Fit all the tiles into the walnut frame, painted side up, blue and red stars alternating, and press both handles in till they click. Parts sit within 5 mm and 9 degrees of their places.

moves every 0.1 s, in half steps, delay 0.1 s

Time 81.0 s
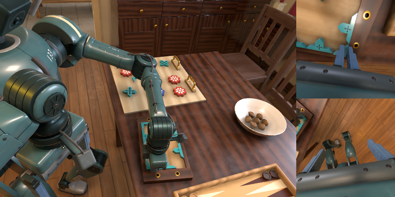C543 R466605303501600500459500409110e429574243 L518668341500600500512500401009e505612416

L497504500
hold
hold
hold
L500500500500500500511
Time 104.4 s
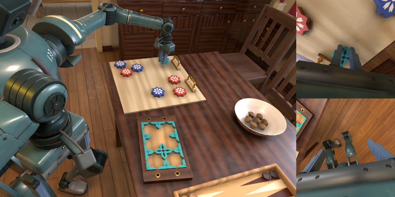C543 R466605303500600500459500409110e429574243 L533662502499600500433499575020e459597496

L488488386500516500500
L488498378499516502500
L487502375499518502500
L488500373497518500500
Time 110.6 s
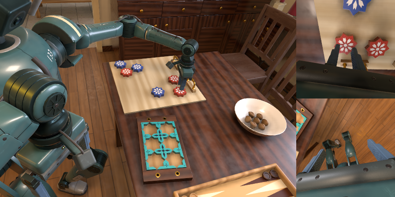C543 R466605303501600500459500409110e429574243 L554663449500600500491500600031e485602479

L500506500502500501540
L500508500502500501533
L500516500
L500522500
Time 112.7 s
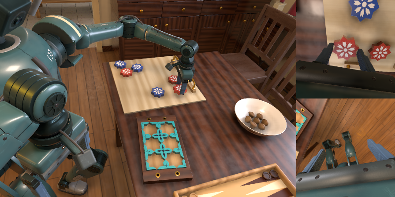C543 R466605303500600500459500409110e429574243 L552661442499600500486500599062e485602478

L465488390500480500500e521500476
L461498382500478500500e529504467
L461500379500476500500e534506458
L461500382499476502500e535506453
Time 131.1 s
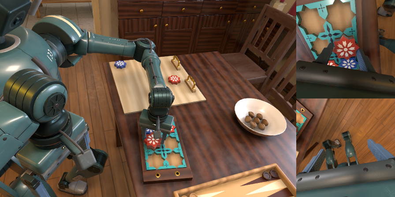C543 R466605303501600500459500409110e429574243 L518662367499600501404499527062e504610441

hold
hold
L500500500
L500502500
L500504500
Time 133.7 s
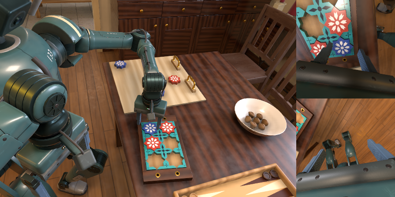C543 R466605303500600500459500409110e429574243 L512659385500600500403500524067e498607460

L459502626500496503500
L459500626502496501500
L457500624502496501500
L457500624500494500500
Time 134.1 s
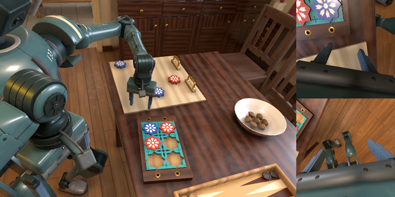C543 R466605303500600500459500409110e429574243 L503659412500600500402500521067e479603484

L457502624500494500500
L460500624502496501500
L460500624502496501500
L460500624502496501500e363456518
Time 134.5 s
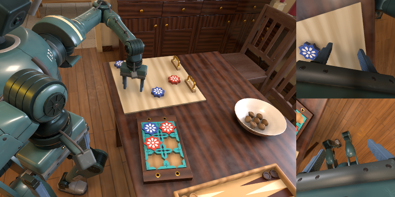C543 R466605303500600500459500409110e429574243 L494659439500600499402500518067e449593499

L457500624502496501500e369464503
L457500624500494500500e379466491
L457500624e393468484
L459500626502496501500e414474480
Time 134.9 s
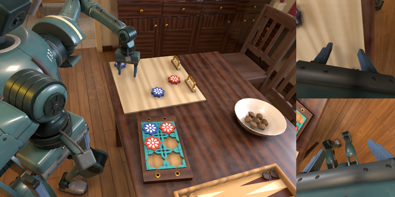C543 R466605303500600500459500409110e429574243 L485659466500600499401500514067e421584500

L461500623502496501500e434482480
L465504608502496501500e451490484
L470510589501496498500e466496488
L477516564
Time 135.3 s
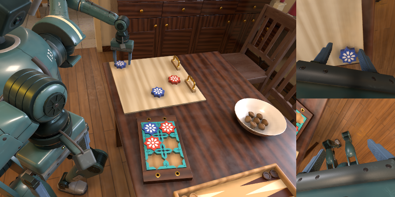C543 R466605303501600500459500409110e429574243 L477659492499600499401499511067e406580496

L486516540
L495512519502500501500
hold
hold
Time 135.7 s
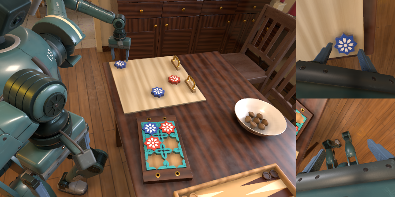C543 R466605303501600500459500409110e429574243 L474662501500600499401500510067e403580495

hold
hold
L500516500500500500505
L500530500
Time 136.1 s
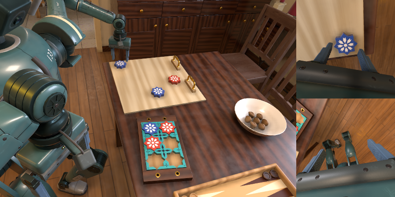C543 R466605303500600500459500409110e429574243 L474663501500600500401500510067e404580495

L500532500
L500522500
L500512500
hold
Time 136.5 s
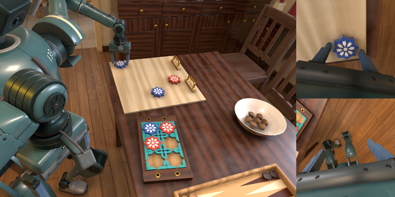C543 R466605303501600500459500409110e429574243 L474669501499600500401499510072e406581496

hold
hold
L500500500500500500484
hold
hold
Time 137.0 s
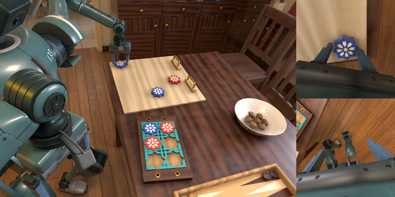C543 R466605303501600500459500409110e429574243 L474669501499600500401499510063e406581496

hold
L500492500
L500480500500500500492
L502468491
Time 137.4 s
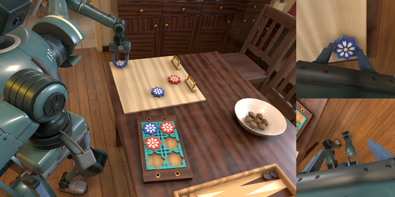C543 R466605303500600500459500409110e429574243 L474668501499600500401499510062e406581496

L506464477
L515464453500502500500e500502500
L523466426
L531474400500504500500
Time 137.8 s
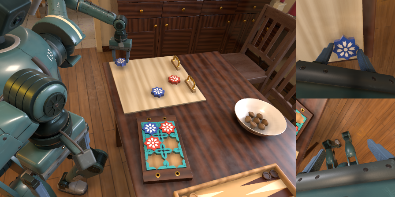C543 R466605303501600500459500409110e429574243 L476660494499600500401499511062e405580496

L536488381
L541498372498504499500
L541500372498504499500e591532521
L541500372500504500500
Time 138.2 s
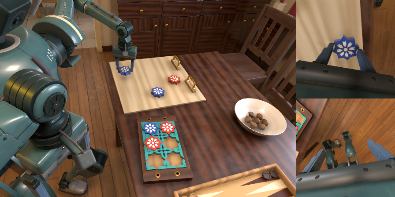C543 R466605303500600500459500409110e429574243 L484658468500600500401500514062e416582499

L541498369499504502500
L539500367497504500500
L541500372498504499500
L539500370500504500500
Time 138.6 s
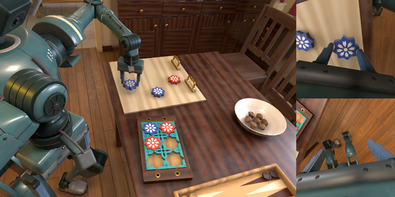C543 R466605303501600500459500409110e429574243 L492658440500600500401500517062e443591500

L541500369500504500500
L542500367498504499500e640540417
L541498369498504499500
L541498369498504499500
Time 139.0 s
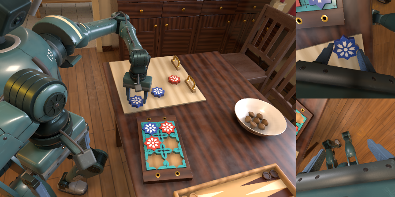C543 R466605303501600500459500409110e429574243 L501658412500600501402499520062e475602486

L539500370500506500500
L541500369500506500500
L541500369498504499500
L539500370498504499500
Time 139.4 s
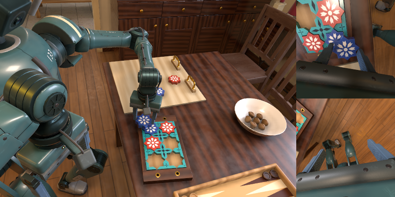C543 R466605303501600500459500409110e429574243 L510658384499600501403499523062e497607461

L540498373498504499500
L537502386498504499500e526496387
L531510407498504499500e514496409
L522516433
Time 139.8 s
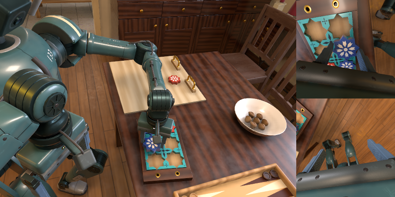C543 R466605303501600500459500409110e429574243 L517658358499600501403499525062e506608434

L514518457498502499500
L509516476
L506512489
L502508497
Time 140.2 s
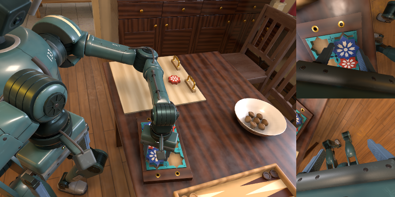C543 R466605303500600500459500409110e429574243 L520662349500600501404499527062e506609423

hold
hold
hold
L500504503
L500508503
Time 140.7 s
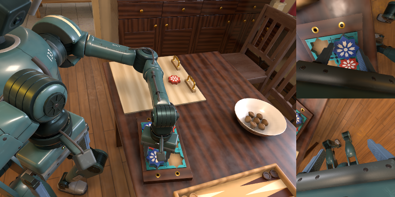C543 R466605303500600500459500409110e429574243 L520663349500600501404500527062e506610423

L500512500
L500514500
L500516500
L502516501
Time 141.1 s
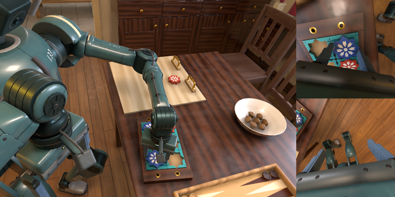C543 R466605303500600500459500409110e429574243 L520666349500600501404499527062e506611423

L500510500
hold
hold
hold
L500500500500500500514
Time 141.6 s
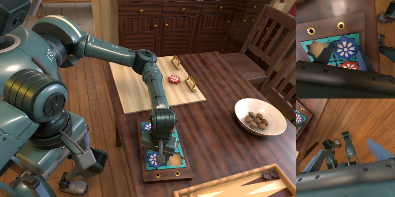C543 R466605303501600500459500409110e429574243 L520667349500600501404500527062e506612423

L500500500500500500505
hold
hold
L500494500
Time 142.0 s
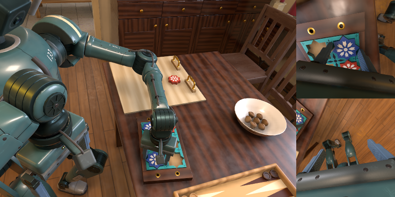C543 R466605303501600500459500409110e429574243 L520667349500600501404500527067e506612423

L500482500
L501470508
L503464522
L504470547
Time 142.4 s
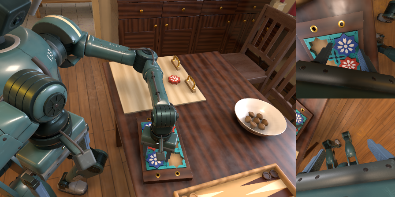C543 R466605303501600500459500409110e429574243 L520663351500600501404500527067e506611424

L504480572500498500500
L505490596e488492595
L506496615500496500500e479490606
L507500626e467490615
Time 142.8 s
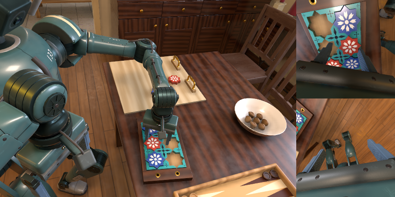C543 R466605303500600500459500409110e429574243 L521659368500600500403500526067e505608438

L508502629500496503500
L508500629
L506500627502498501500
L506500627500496500500
